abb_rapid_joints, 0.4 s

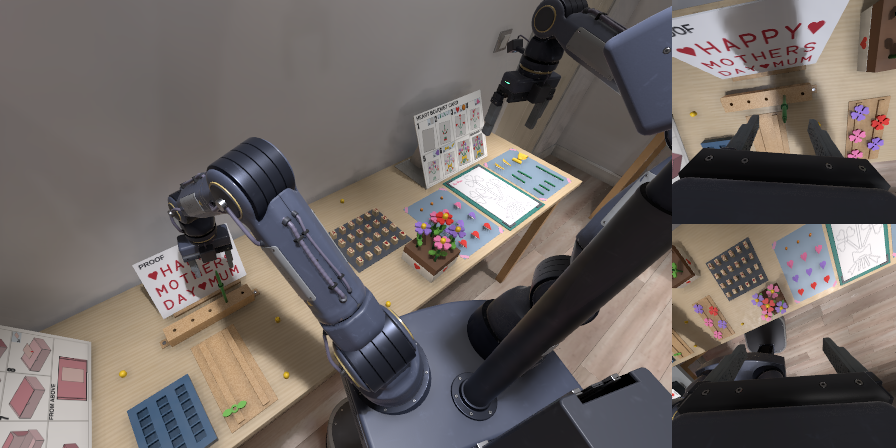R joints -36 7 -26 76 -17 100 8, 401 -251 522, 0 0 -100, 0 -100 0, 110. L joints 17 30 -21 90 -8 50 -24, 431 469 201, 0 0 -100, 11 -99 0, 70. Torso joints 594. Base. Camera -150 361 924, 65 -24 -73, -30 -95 4
T_ROB_R: MoveAbsJ [-36.1,7.4,-25.9,76.1,-16.8,100.5,7.6], vmax, fine, tool0;
T_ROB_R: g_MoveTo 110.0;
T_ROB_L: MoveAbsJ [16.9,29.9,-21.4,90.1,-7.7,50.4,-24.1], vmax, fine, tool0;
T_ROB_L: g_MoveTo 70.0;
Set_torso [594.3];
Set_base [0.0,0.0,0.0];

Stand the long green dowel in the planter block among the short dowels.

T_ROB_L: MoveAbsJ [18.5,33.0,-20.9,91.1,-7.1,46.1,-24.5], vmax, fine, tool0;
T_ROB_L: g_MoveTo 23.7;
